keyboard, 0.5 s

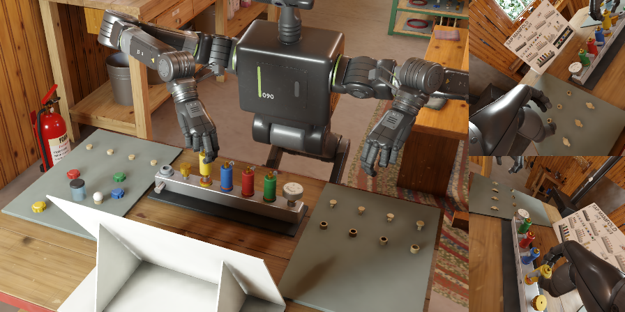R -70 761 1146, 3 100 -4, 46 -5 -89, 21, tips 15 29 124, 24 64 125, 6 65 125, -10 43 56, -22 42 50. L 321 734 1058, 0 100 0, 70 0 71, 29, tips 15 -25 124, 23 -68 125, 6 -69 125, -10 -40 66, -22 -39 60. Base. Camera 896, 0 56 83, 100 0 0

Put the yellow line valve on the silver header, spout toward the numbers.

R> d1 f12 x14 L> x1
